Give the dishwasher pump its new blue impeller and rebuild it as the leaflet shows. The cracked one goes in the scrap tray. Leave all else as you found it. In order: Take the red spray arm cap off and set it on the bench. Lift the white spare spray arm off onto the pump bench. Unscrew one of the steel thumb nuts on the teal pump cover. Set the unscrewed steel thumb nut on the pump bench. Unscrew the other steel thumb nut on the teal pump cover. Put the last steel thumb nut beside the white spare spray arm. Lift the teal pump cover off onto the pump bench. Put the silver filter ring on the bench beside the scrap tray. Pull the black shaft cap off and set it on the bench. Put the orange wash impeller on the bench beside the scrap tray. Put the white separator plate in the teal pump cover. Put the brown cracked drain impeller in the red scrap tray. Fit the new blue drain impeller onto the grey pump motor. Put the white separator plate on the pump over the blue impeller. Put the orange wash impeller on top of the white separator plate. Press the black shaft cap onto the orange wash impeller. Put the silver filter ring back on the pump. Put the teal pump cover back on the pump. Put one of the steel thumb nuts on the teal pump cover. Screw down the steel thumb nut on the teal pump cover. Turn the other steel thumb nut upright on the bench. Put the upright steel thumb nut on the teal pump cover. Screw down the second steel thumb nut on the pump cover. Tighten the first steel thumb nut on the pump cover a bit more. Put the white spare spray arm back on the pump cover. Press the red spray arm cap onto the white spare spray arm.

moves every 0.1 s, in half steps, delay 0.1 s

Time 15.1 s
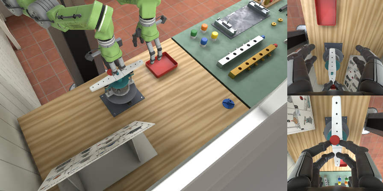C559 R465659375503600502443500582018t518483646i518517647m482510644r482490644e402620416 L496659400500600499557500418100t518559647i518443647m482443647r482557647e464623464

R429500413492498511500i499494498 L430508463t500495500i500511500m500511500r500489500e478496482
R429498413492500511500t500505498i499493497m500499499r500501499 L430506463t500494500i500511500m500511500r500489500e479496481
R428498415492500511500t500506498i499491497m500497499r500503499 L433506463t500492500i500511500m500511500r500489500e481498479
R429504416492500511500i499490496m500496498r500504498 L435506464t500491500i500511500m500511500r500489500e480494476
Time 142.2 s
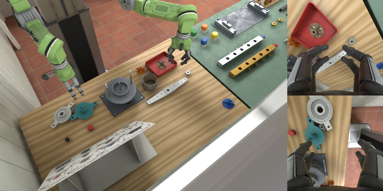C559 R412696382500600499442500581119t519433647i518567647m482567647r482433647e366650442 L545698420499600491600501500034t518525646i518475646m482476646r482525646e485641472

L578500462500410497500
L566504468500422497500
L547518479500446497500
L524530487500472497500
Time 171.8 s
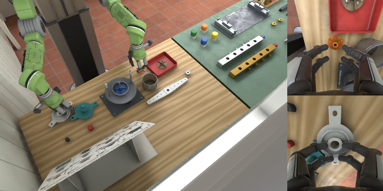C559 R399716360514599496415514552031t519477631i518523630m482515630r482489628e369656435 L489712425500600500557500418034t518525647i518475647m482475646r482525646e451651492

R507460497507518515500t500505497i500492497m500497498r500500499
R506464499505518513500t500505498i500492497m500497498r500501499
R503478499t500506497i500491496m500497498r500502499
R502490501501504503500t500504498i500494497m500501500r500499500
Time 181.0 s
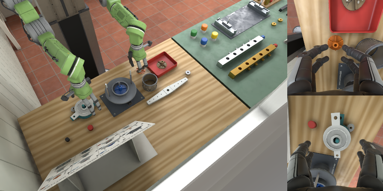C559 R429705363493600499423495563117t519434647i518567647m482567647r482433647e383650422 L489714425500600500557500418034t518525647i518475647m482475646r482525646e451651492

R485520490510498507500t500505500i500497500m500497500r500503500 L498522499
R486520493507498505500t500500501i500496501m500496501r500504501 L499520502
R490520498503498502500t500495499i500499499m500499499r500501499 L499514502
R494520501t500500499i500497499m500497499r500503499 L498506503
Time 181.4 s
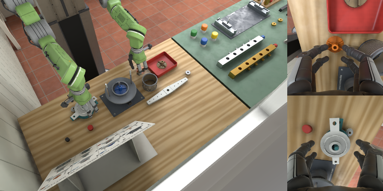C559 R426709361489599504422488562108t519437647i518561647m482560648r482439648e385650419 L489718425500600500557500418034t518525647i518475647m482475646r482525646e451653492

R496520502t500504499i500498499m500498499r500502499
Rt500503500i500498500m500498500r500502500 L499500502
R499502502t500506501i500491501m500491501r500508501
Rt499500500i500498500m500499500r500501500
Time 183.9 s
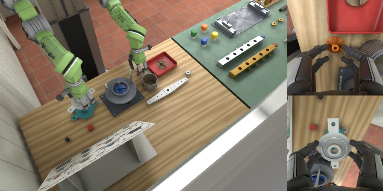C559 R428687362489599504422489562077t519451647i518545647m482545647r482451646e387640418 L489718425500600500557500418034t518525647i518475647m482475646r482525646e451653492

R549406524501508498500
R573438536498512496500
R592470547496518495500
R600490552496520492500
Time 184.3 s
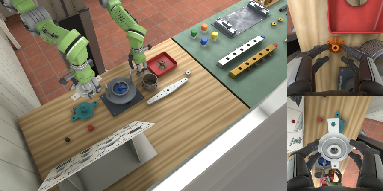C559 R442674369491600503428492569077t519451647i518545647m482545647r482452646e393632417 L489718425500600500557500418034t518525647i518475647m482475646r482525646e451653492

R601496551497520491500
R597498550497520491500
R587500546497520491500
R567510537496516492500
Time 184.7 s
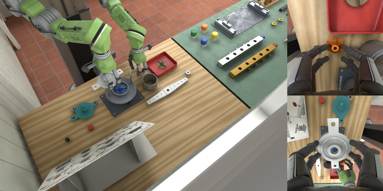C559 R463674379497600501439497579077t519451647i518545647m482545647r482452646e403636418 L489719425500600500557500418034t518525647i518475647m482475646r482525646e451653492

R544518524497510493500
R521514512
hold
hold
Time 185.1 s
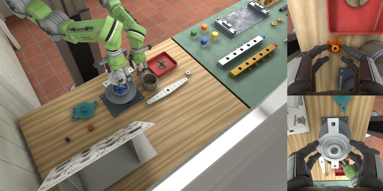C559 R470676382499600500442500582077t519451647i518545647m482545647r482452646e406639419 L489719425500600500557500418034t518525647i518475647m482475646r482525646e451653492

hold
hold
hold
R497498501
hold
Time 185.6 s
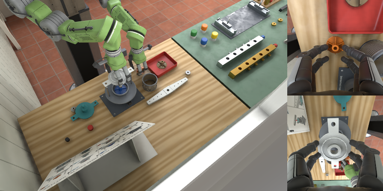C559 R469676382500600500442500581077t519451647i518545647m482545647r482452646e406639419 L489719425500600500557500418034t518525647i518475647m482475646r482525646e451653492

hold
R496500502497500501500
R495502504497502501500
R497504505
R498504503e499494502 Le501502498
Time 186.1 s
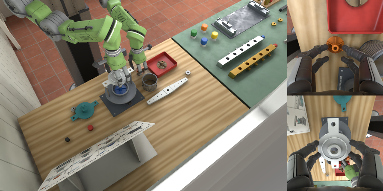C559 R469677382500600499443501582077t519451647i518545647m482545647r482452646e406640419 L489718425500600500557500418034t518525647i518475647m482475646r482525646e451653492

R499504502e500494500
R499506502e500498500
R499508502e500500500
R496506502e499496502 Le501500498
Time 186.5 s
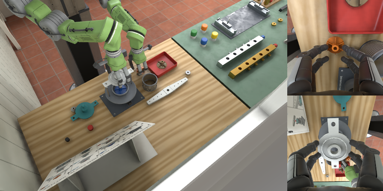C559 R469679382499600499443500582077t519451647i518545647m482545647r482452646e405639420 L489718425500600500557500418034t518525647i518475647m482475646r482525646e451653492

R496504502
hold
hold
hold
R499510502
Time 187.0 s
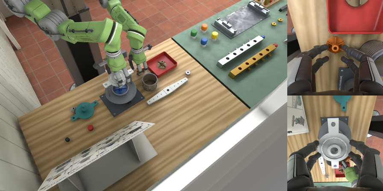C559 R469679382500600499443501582077t519451647i518545647m482545647r482452646e405639420 L489718425500600500557500418034t518525647i518475647m482475646r482525646e451653492

R499520502497500501500
R501520503
R501516506
R497510501
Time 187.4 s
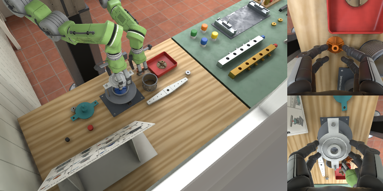C559 R469683382499600498443501582078t519451647i518545647m482545647r482452646e405641421 L489718425500600500557500418034t518525647i518475647m482475646r482525646e451653492

R494506498
R497504498
R501500498
R499500504
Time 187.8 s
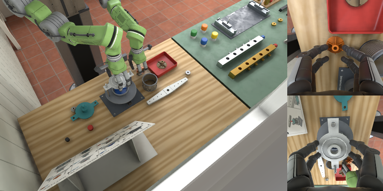C559 R469685382499600498443501582078t519452647i518545647m482545647r482452646e404642420 L489718425500600500557500418034t518525647i518475647m482475646r482525646e451653492

R495500507
R497502505
R500502500
hold
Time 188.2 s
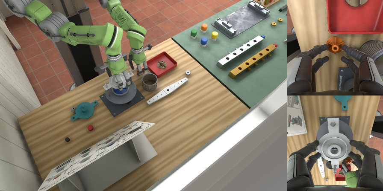C559 R469685383499600498443501582077t519452647i518545646m482545647r482452647e404642421 L489719425500600500557500418034t518525647i518475647m482475646r482525646e451653492

R498498499
hold
hold
R496516502
R496532502
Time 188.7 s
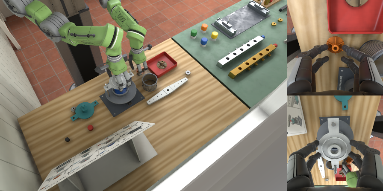C559 R469686382499600498443501582077t519452647i518545646m482545647r482452647e404643421 L489718425500600499557500418034t518525647i518475647m482475646r482525646e451653492

R498542503
R499546502
R497548501
R497540501
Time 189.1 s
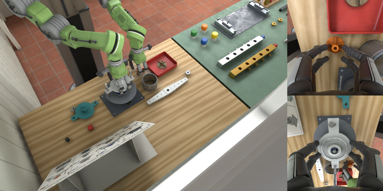C559 R469695382499600498443501582077t519452647i518545646m482545647r482452647e403647421 L489718425500600500557500418034t518525647i518475647m482475646r482525646e451653492

R498522503
R498506503
hold
hold
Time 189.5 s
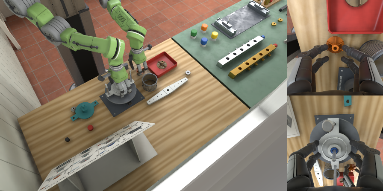C559 R469700383499600498443501582077t519452647i518545646m482545647r482452647e403648422 L489718425500600500557500418034t518525647i518475647m482475646r482525646e451653492

R497502501t499507500i501487499m501487499r501515500 Lt500497500i500503500m500502500r500497500
Rt500502500i500496500m500496500r500505500 L499498502t500491500i500509500m500508500r500492500
Rt500499500i500501500m500501500r500499500 Lt500487500i500512500m500511500r500488500
R497500501t500499500i500501500m500501500r500499500 Lt500489500i500512500m500511500r500488500
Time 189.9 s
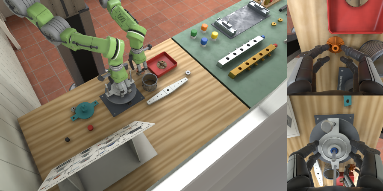C559 R469700383499600498443501582080t519451647i518546646m482546647r482451646e402648422 L489718425500600499557500418019t518517647i518481647m482481646r482518647e451653492

R498496499t500498500i500502500m500502500r500498500 Li500506500m500505500r500495500
R498490499t500498500i500502500m500502500r500498500 Lt500500499i500501499m500505500r500496500
R499464502t500495500i500507500m500507500r500495500 Lt500495497i500508496m500503498r500496498
R499436502t500492500i500511500m500511500r500492500 Lt500490496i500514494m500509496r500491496
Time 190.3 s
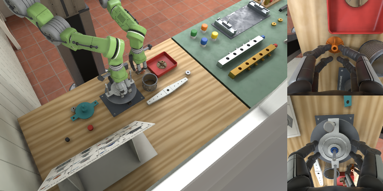C559 R469698382499600498443501582084t519448647i518548646m482548647r482449647e403648422 L489718425500600500557500418015t518514647i518483647m482488646r482512647e451653492

R497410501m500509500 Lr500492496
R492398494502500501500r500496500 L497492501t500494498i500509497m500501499r500498499
R474410475t500499500 L497466501
R453434453503500499500 L498436499
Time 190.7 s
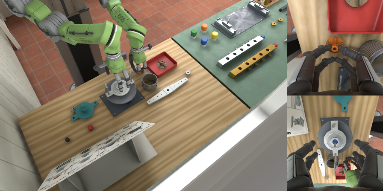C559 R467678380500600498443502582101t519441647i518558646m482558647r482442647e404639419 L489716425500600499557500418013t518513647i518484647m482492644r482507644e451652492

R430466437 L498410496t500494498i500510497m500501500r500499500
R419488427502500497500 L495398489t500492497i500511496m500503499r500498499
R418502426 L492394480i500513496m500504499r500496499
R419508427501500498500 L490392469t500490496i500514495m500505498r500495498
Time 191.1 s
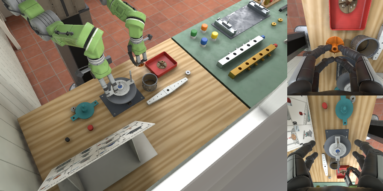C559 R452674365502600500443501582101t519441647i518558646m482558647r482441647e397637415 L488696423500600499557499418012t518513647i518485647m482492644r482506644e452646490

R423522429503500499500 L489394463t500489496i500516494m500506498r500494497
R426536431503500499500 L488402458t500488495i500517493m500507497r500493496
R431548435501500498500 L477418442r500493497
R433556439499500497500 L463436428t500491496i500515494m500505498r500496498
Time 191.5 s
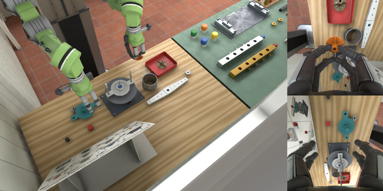C559 R437681350503600502443500582101t519441647i518558646m482558647r482441647e390639409 L485676413500600499557499418011t518512647i518485647m482493644r482505643e455636480

R433556439501500496500 L449464419t500494497i500510496m500501500r500500501
R433558439 L440486415t500495498i500509497m500499501r500501501e499476431
R433558439501500498500 L438498413t500494498i500510497m500501500r500499500e494478432
R435560440501500498500 L440502415t500492497i500511496m500502499r500497498
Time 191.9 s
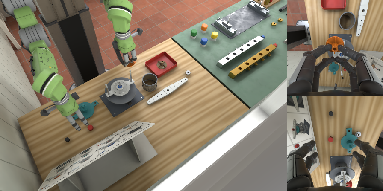C559 R423694337505600505442499582101t519441647i518558646m482558647r482441647e386644403 L474671395500600501557500418012t518513647i518485647m482492644r482507645e456630466

R443562448499500497500 L446516424t500491496i500513495m500504498r500495497
R455562459 L452534435t500490496i500515494m500506497r500494497
R472560478498500499500 L469548461t500489495i500516493m500507497r500494497
R488550492 L489548485i500517493m500507497r500493497
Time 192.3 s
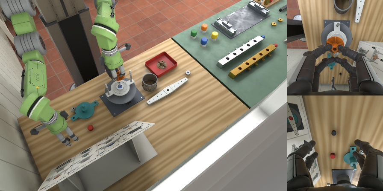C559 R413707327507600506442499582101t519441647i518558646m482558647r482441647e382646397 L464677380500600501557501418011t518512647i518485647m482493644r482506644e453631454

R499528502 L500532500
R502506504 L502512504
Lt500491496i500514494m500504498r500496498
Lt500494498i500510497m500500501r500499500
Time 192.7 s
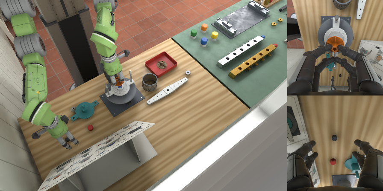C559 R413711327507600505442500582101t519441647i518558646m482558647r482441647e382647397 L464682380500600500557500418011t518512646i518485647m482493644r482505644e453634455

Lt500495498i500508497m500499500r500501500
Lm500499500
hold
R502498504
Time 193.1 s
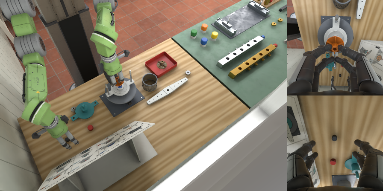C559 R413711327507600505442500582101t519441647i518558646m482558647r482441647e382647397 L464682380500600500557500418012t518513647i518485647m482492644r482507644e453634455

hold
R502498504
hold
hold
R499504502t500507500i500494500m500496500r500505500 L507498505491500516500
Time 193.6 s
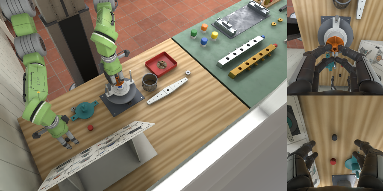C559 R413711327507600505442500582101t519441647i518558646m482558647r482441647e382647397 L464682380500600500557500418012t518513647i518485647m482492644r482507644e453634455

R499510502t500512500i500488500m500490500r500511500 L513498506485502529500
R501512503t500512500i500488500m500489500r500512500 L510502507490502522500t500494498i500509497m500501500
R503512502i500488500m500489500r500512500 L504504505
R502514501t500504500i500488500m500489500r500512500 L501506503
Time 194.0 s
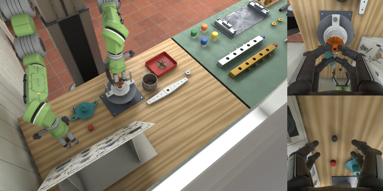C559 R413714327507600505442500582078t519453647i518547646m482549647r482452647e382647397 L465682380486599493556502417012t518513647i518485647m482492644r482507644e457637457

R499514502t500503500i500488500m500489500r500512500 L499506502i500508497
R499512502t500505500i500488500m500488500r500512500 L501508503
R498512503t500507500i500488500m500488500r500512500 L501508503
R501512503t500510500i500488500m500488500r500512500
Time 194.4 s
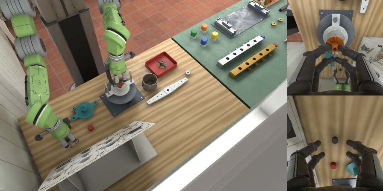C559 R413717327507600505442500582060t519458647i518533647m482535647r482466647e383648396 L465684380486599493556502417012t518513647i518485647m482492644r482507644e457638458

R501510503t500512500i500495500m500494500r500505500
R501508503t500512500i500495500m500494500r500505500
R501508503t500502499m500496499r500503499
Rt500504499i500491498m500489498r500510498
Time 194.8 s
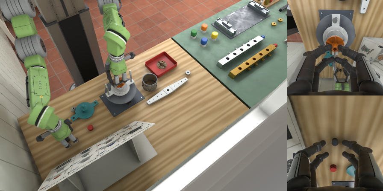C559 R413720327507600505442500582037t519472647i518525647m482526647r482474647e383648396 L465684380486599493556502417012t518513647i518485647m482492644r482507644e457638458

Rt500505500i500499500m500498500r500501500
Rt500505499i500496499m500496499r500503499
Rt500508498i500492498m500492497r500508498
Rt500501501i500503501m500503501r500498501
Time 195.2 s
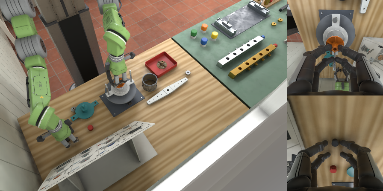C559 R413720327507600505442500582028t519476646i518520646m482520646r482479646e383648396 L465684380487599493556502417012t518513647i518485647m482492644r482507644e457638458

Rt500499501m500505501
hold
R499496504t500499500 L501498506
hold
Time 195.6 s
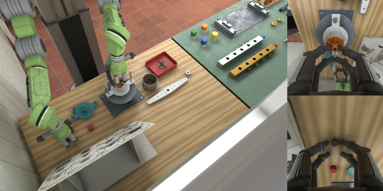C559 R413720327507600505442500582030t519476647i518523647m482523646r482477647e383648396 L465684380487599493556502417012t518513647i518485647m482492644r482507644e457638458

hold
hold
L501514503
L501528503
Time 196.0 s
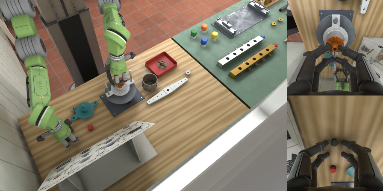C559 R413720327507600505442500582031t519476647i518523647m482524646r482477647e383648396 L465684380487599493556502417012t518513647i518485647m482492644r482507644e457638458

L501534503
L501532503
L501520503
L501506503
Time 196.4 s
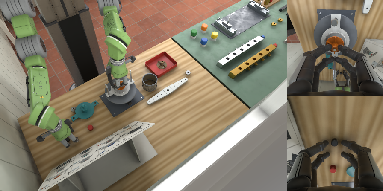C559 R413720327507600505442500582031t519476647i518523647m482524646r482477647e383648396 L465691380486599493556502417012t518513647i518485647m482492644r482507644e457641458

Li500509497r500499500
hold
Rt500503500i500497500m500498500r500503500 Lt500495498i500507498
R500498500t500508500i500491500m500492500r500509500 L501502503t500498500i500502500r500500499
Rt500512500i500488500m500489500r500512500 Lt500501500i500499500m500499500r500501500
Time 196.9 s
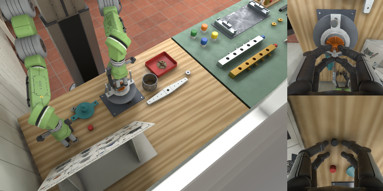C559 R413720327507600505442500582028t519478647i518522647m482523646r482478647e383648396 L465692380487599493556502417012t518513647i518485647m482492644r482507644e457641458

Rt500510500i500494500m500489500r500506500 Lt500502500i500499500m500498500r500502500
Rt500505500i500494500m500495500r500506500 Li500498499m500497500r500503500
Rt500502499i500496499m500499500r500502499 L498498503t500503500i500498500m500497500r500503500
R501500503t500504498i500490496m500496498r500507497 Lt500507500i500494500m500494501r500507501
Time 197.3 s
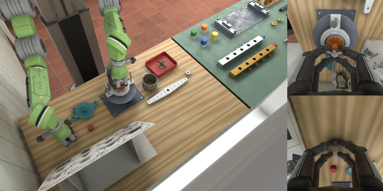C559 R413720326507600505442500582014t519486647i518516648m482512646r482488647e383648396 L465692380487599493556502417015t518514647i518483647m482490644r482509644e457641459

Rt500508496i500486494m500491496r500510495 L501494503t500514500i500490500m500487502r500514502
Rt500511495i500484493m500489495r500512495 L502488501t500516500i500486500m500482502r500519503
Ri500485494r500508497e502476494 L502464501t500516500i500483500m500479502r500521502e502498494
R501492503t500510496 L504438505t500516500i500482500m500479501r500521501
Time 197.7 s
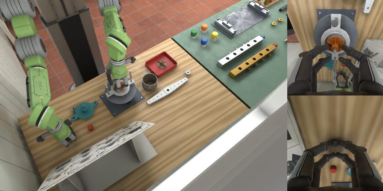C559 R413720326507600505442500582012t519486646i518515647m482507644r482495643e383646396 L465690380487599493556502417042t518530647i518471647m482476646r482524646e457641458

R499466504 L518422513t500516500i500481500m500479500r500520500
R500438507 L536424525501500498500t500516500i500482500m500481500r500519500
R513412514 L563446539503500495500i500489500
R525406527 L582478550505500493500i500495499
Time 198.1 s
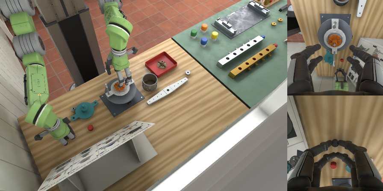C559 R413711327507600504442500582012t519487646i518515647m482507644r482495644e383644398 L471675383488599492556501417084t518549647i518449647m482451647r482548647e459635459

R540412540 L593496555505500493500
R553422554 L594502553505500493500
R561430559 L589514550505500493500r500501500
R564434562 L582532547506500492500
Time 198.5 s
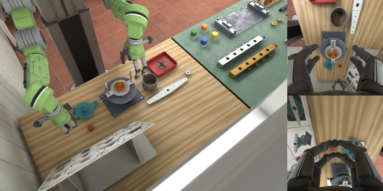C559 R422694336507600504442501582012t519487646i518514647m482507644r482495644e385642404 L490674394492600495557501418090t518553647i518447646m482447647r482552647e464634464

R566438563 L563560536504500491500
R566440566 L540582523504500491500
R566442566 L524590514503498492500
R566444566 L515586510502498494500
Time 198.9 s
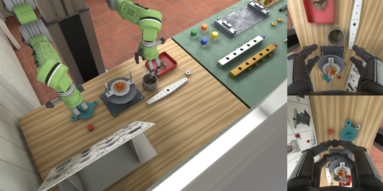C559 R434683347507600504442501582012t519487646i518514647m482507644r482495644e389639408 L501686400496600498556501417090t518553647i518447646m482447647r482553647e466639466

R570456568 L507572507501500496500
R574468573 L501556506
R574482576 L499530502
R575492574
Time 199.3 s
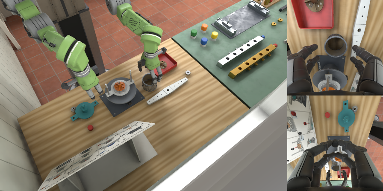C559 R449674361507600504442500582012t519487646i518514647m482507644r482495644e394636412 L504702402499600500557501418090t518553647i518447646m482447647r482553647e466645467

R575498574t500507497i500490496m500498499r500502499
R574502573t500508497i500488496m500497499r500503499
R565518564t500507497i500490496m500498499r500502499
R554534555t500508497i500488495m500496498r500503498e523516516
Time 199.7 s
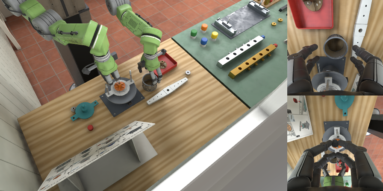C559 R467674378506600504442500582012t519487646i518514647m482508644r482495644e403637418 L504703402499600500557500418090t518553647i518447646m482447647r482553647e466646468

R532546534t500509497i500487495m500495498r500505498
R513546516t500510496i500485494m500494497r500506497
R501530506
R497508501
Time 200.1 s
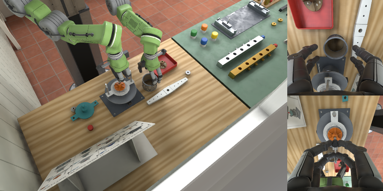C559 R473683385506600505442499582011t519487646i518514647m482507644r482495643e404641420 L504703402499600500557500418090t518553647i518447646m482447647r482553647e466646468

Rt500507497i500490496m500498499r500502499
Rt500504499i500493498m500501501r500498501
hold
hold
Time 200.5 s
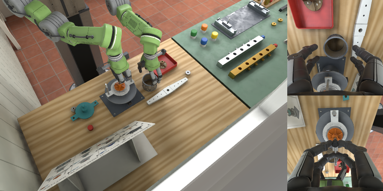C559 R473683385507600505442500582012t519486647i518515647m482508644r482494644e404641420 L504703402499600500557500418090t518553647i518447646m482447647r482553647e466646468

R497500501t500505498
R496500499 L497500501
hold
hold
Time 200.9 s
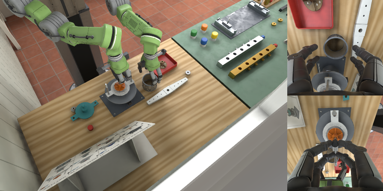C559 R473684384507600505442500582013t519486647i518515647m482509645r482493644e404641420 L504703402499600500557500418090t518553647i518447646m482447647r482553647e466646468

hold
R496500499 L499510502
R494502498 L502524501
R494504498 L502530501
